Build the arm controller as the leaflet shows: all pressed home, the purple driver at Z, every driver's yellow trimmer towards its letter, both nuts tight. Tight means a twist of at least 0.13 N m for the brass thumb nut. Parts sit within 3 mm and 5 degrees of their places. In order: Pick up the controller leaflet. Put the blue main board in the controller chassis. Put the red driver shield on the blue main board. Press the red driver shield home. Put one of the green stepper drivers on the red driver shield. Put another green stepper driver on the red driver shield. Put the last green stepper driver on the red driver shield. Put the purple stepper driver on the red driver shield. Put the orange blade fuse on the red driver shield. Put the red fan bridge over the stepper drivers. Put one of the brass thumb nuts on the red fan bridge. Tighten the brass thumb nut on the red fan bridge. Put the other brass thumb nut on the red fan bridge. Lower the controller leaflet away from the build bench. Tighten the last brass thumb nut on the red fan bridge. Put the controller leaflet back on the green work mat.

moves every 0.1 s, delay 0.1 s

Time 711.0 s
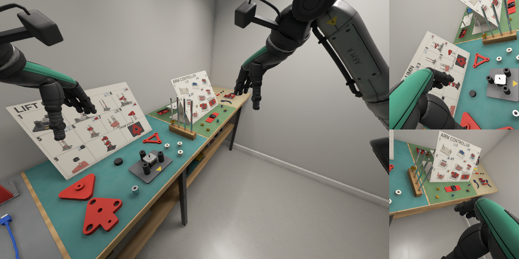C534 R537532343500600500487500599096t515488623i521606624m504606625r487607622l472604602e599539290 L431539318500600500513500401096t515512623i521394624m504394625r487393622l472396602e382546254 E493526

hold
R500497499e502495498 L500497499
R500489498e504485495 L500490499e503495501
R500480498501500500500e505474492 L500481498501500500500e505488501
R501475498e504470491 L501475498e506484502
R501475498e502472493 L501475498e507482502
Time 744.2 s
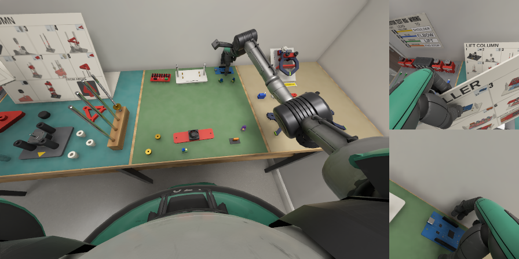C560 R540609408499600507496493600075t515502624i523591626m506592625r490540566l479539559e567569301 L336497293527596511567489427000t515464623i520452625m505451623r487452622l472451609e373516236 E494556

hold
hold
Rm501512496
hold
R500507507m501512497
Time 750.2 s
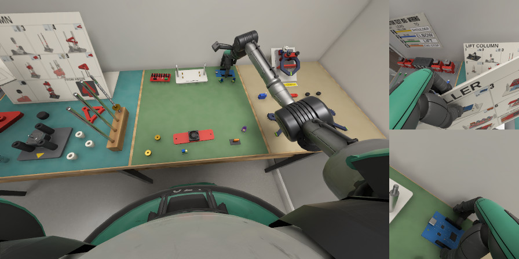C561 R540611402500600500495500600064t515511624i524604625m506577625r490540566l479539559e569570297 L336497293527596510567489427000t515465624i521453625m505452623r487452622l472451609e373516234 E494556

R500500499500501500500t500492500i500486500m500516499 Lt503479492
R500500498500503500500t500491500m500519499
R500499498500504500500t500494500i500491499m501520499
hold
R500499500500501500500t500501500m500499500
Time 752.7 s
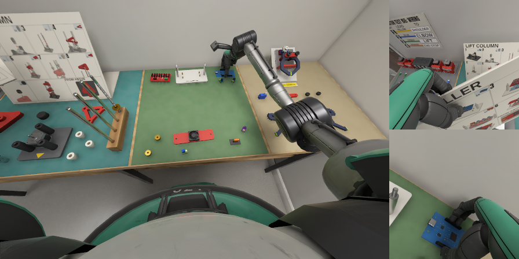C561 R540611401500600500499500600047t515514624i523576625m506576625r490540562l479540556e569571297 L336497293527596510567489427000t516465624i521453625m505452623r487452622l472451609e373516234 E494556

R500490499r500500497l500501498
R501482499r500500497l500500498
R501471500
R501457500r500501497l500501498
R495449499500499500500
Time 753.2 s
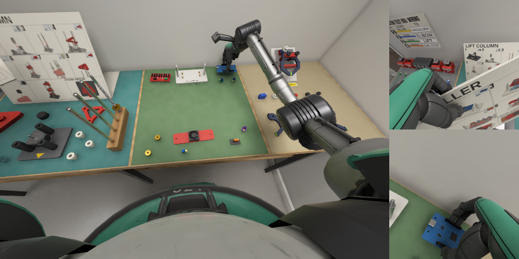C561 R540598401500600500499500600047t515514624i523576625m506576625r491540558l479540553e570568299 L336497293527596510567489427000t516465624i521453625m505452623r487452622l472451609e373516234 E494556

R481451497500498500500
R466461495500497500500r499501499l500501499e487484511
R452477494499497500500e479487510
R444491493499497500500
R442499491500497500500r500502499
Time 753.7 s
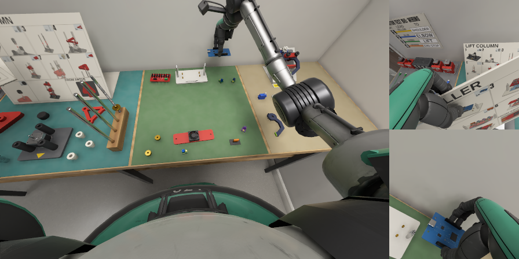C561 R520582399500600499494501600047t514514624i523576625m506576625r490542557l478542551e561561304 L336497293526596510567489427000t516465624i521453625m505452623r487452622l472451609e373516234 E494556

R443503491500496500500
R446513491500496500500
R456518492500497500500
R477519495 Li497518491r501503499
R494515498501499501500
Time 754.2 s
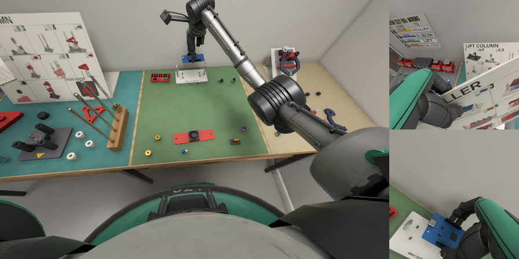C561 R496588394501600499489501599047t514514624i523576625m506576625r490543556l478542551e548561304 L336497293527596510567489427000t516465624i521453625m505452623r487452622l472451609e373516234 E494556

R501508500
hold
hold
hold
hold
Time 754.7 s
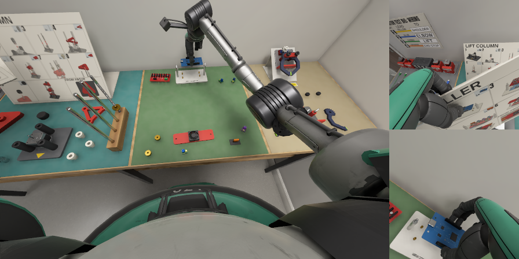C561 R496591395500600500488500599047t514514624i523576625m506576625r490543556l478542551e548562303 L336497293527596510567489427000t516465624i521453625m505452623r487453622l472451609e373516234 E494556

R500506498
R499514497499500501500
R499519497
R499521498
R499521499
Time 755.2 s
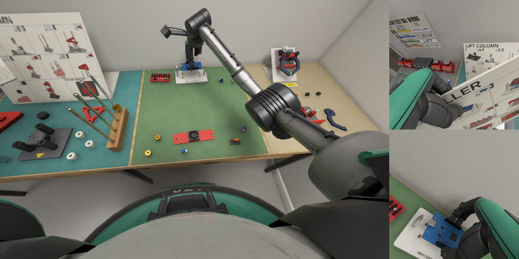C561 R495598394499600499488501599047t514514624i523576625m506576625r490543556l478542551e548565302 L336497293527596510567489427000t516465624i521453625m505452623r487453622l472451609e373516234 E494556

R499520499
R500514499
R501508499
R501503500
R501501500
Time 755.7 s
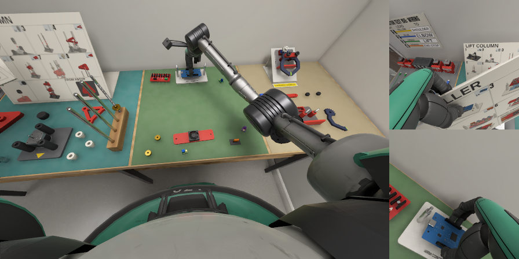C561 R495605393499600499488501599047t514514624i523576625m506576625r490543556l478542551e547567300 L336497293527596510567489427000t516465624i521453625m505452623r487453622l472451609e373516234 E494556

hold
hold
hold
R500502499500500501500
R500503499
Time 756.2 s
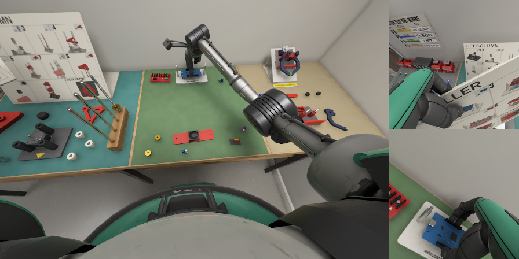C561 R495606393498600499488501599047t514514624i523576625m506576625r490543556l478542551e548568300 L336497293527596510567489427000t516465624i521453625m505452623r487453622l472451609e373516234 E494556

R501503500
R501503500t499514498m501493499
R500504500
R500505499
R500505499
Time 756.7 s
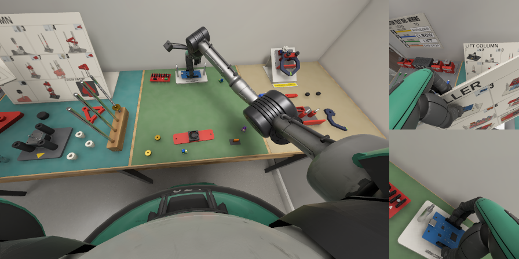C561 R495607394498600499488500599047t514514624i523576625m507576626r490543556l478542551e547568300 L336497293527596510567489427000t516465624i521453625m505452623r487453622l472451609e373516234 E494556

R500505499
hold
hold
hold
R500501499t500507499i500496499m500496499
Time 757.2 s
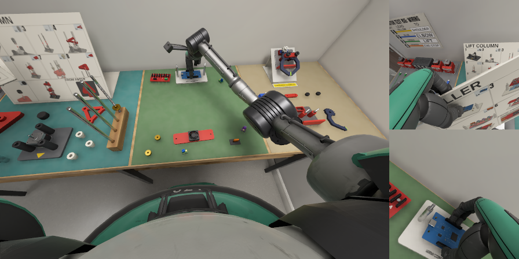C561 R495608394498600500488500599047t514514624i523576625m507576625r490543556l478542551e547568300 L336497293526596510567489427000t516465624i521453625m505452623r487453622l472451609e373516234 E494556

R501498499t500501500i500500501m500500501
Rt500499500i500501500m500501500
R500497499t500498500i500501500m500501500
R500491499t500498500i500502499m500502499
R500483500t500497500i500502500m500502500
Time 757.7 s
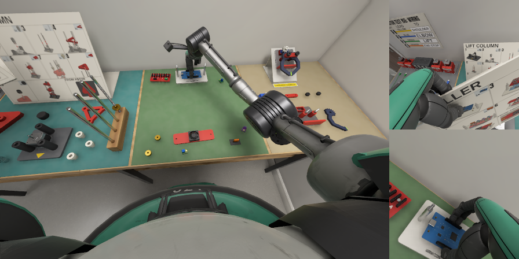C561 R495606393498600499488501599052t514512624i523579625m507579626r490543556l478542551e548568300 L336497293527596510567489427000t516465624i521453625m505452623r487453622l472451609e373516234 E494556

R500472500t500493500i500509500m500509500r500498503l500498502
R500463500t501493500i500510500m500510500r500497504l500499503
R501458501r500498506l501498506e502483509
R501459501t501498500
R501466500l500500503
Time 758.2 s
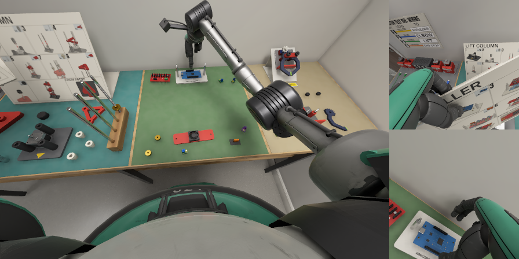C561 R495587394498600499488500599070t515504624i523589625m507589625r490540562l479539557e548561304 L336497293527596510567489427000t516465624i521453625m505452623r487453622l472451609e373516234 E494556

R501476499m499500500r500500502l500500502
R500488500r500500502
R500496500r500500502
Rr500500502l500500501
hold
hold
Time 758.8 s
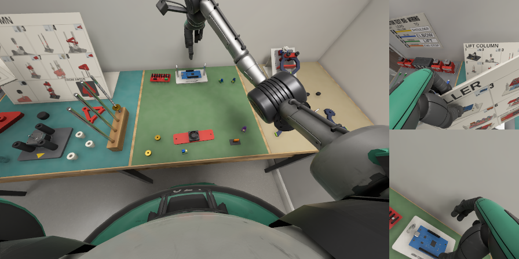C561 R495581394498600499488501599070t515504624i523589625m506589625r490540566l478539559e548559305 L336497293527596510567489427000t516465624i521453625m505452623r487453622l472451609e373516234 E494556

R502500499 B501501500
R504500499 B501503500
R505500499 B502505500
R506500498 B503507499
R508499497 B504509499
R511500497 B504511499
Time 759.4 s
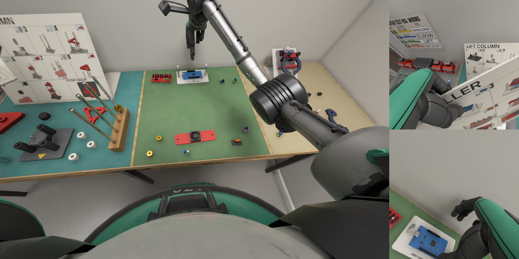C561 R498581393498600499488501599070t515504624i523589625m506589625r490540566l478539559e550561305 L336497293526596510567489427000t516465624i521453625m505452623r487453622l472451609e372516234 E494556

R512500496 B504512499
R513500496 B505513499
R513499496 B505514499
R513500496 B505515498
R514500496 B506515498
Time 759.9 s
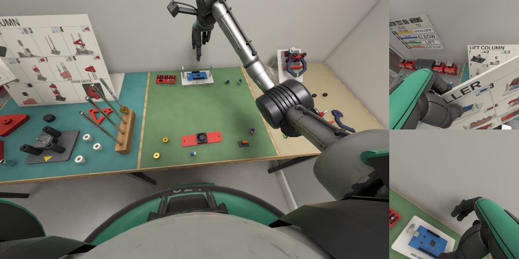C561 R504581391498600499488500599070t515504624i523589625m506589625r490540566l478539559e555564303 L336497293527596510567489427000t516465624i521453625m505452623r487453622l472451609e372516234 E494556

R513499496 B506514499
R513500497 B505513499
R512500496 B505512499
R512499496500499500500 B504511499
R509499497 B503510499
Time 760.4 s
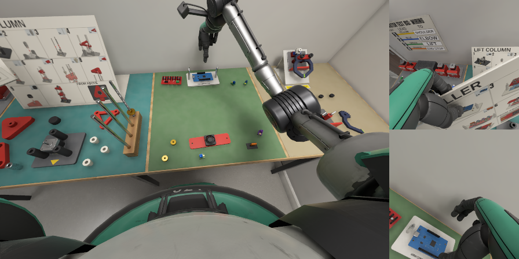C561 R511581389498600499488500599070t515504624i523589625m506589625r490540566l478539559e561566301 L336497293527596510567489427000t516465624i521453625m505452623r487453622l472451609e372516234 E494556

R508499497 B503508499
R506499498 B503506500
R504500499 B502504500
R502500500
hold
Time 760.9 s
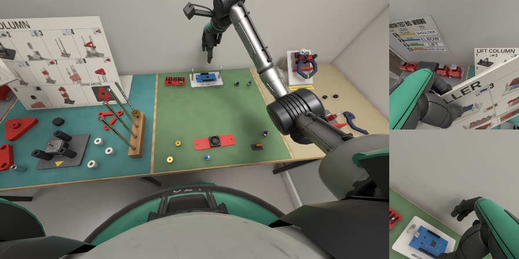C561 R514581388498600499487501599070t515504624i523589625m506589625r490540566l478539559e563567300 L336498293527596510567489427000t516465624i521453625m505452623r487453622l472451609e373516234 E494556

R501499499
R501499499
hold
hold
hold
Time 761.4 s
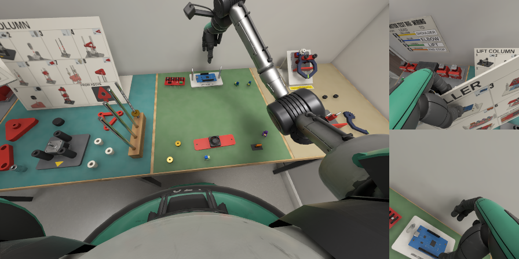C561 R514581388498600499487501599070t515504624i523589625m506589625r490540566l478539559e563567301 L336497293527596510567489427000t516465624i521453625m505452623r487453622l472451609e373516234 E494556

hold
R485498498500502500500t500498500i500502500m500502500
R467496496501503500500e484492506
R451497494501504499500i500502500m500502500e476487508
R442501494501506499500e465487507
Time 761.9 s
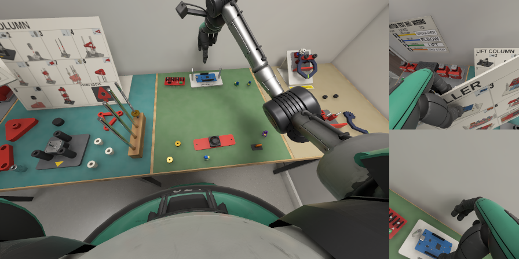C561 R505580387498600500491500600073t515503624i524591625m506591625r490540566l478539559e556564303 L336497293526596510567489427000t516465624i521453625m505452623r487453622l472451609e372516234 E494556

R439509494501506499500
R444519494502505500500
R462536495502504500500e478500497
R481549496e492507495
R495542498500501500500e498511494
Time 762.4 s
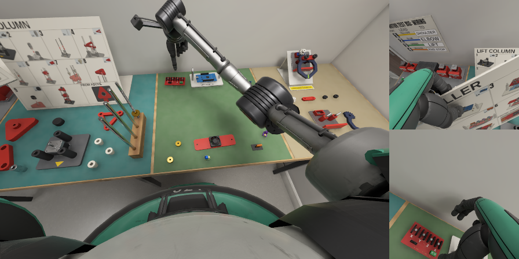C561 R478592384500600502500498600074t515502624i524591625m506591625r490540566l478539559e541562302 L336498293527596510567489427000t516465624i521453625m505452623r487453622l472451609e373516234 E494556

R499526498e500509495
R501512499
hold
hold
hold
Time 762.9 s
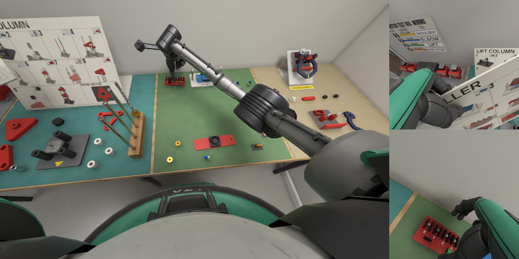C561 R477602384500600502500498600074t515502624i524591625m506591625r490540566l478539559e540564301 L336497293527596510567489427000t516465624i521453625m505452623r487453622l472451609e373516234 E494556

R500505499
R499510498e501500500
R498513498500501500500e503499501
R499513499e501500500
R500514499e500503498
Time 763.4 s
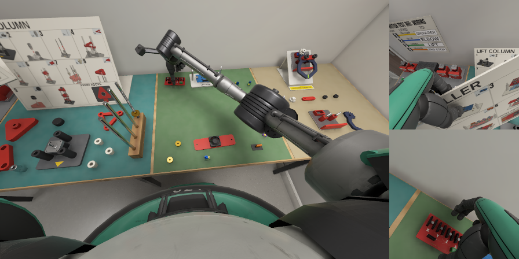C561 R476606383500600502501498600074t515502624i524591625m506591625r490540566l478539559e541564301 L336497293527596510567489427000t516465624i521453625m505452623r487453622l472451609e373516234 E494556

R500512500
R500510500
R501505499
R500502499
hold
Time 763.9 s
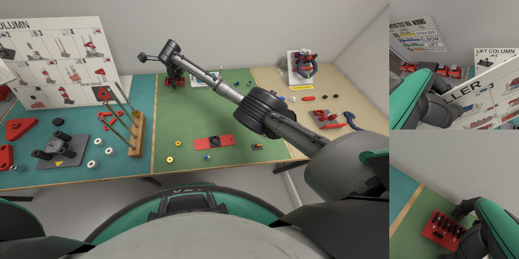C561 R476611383500600501501499600074t515502624i524591625m506591625r490540566l478539559e540565300 L336497293527596510567489427000t516465624i521453625m505452623r487453622l472451609e373516234 E494556

R500499500
hold
hold
hold
Rt500506500i500495500m500495500
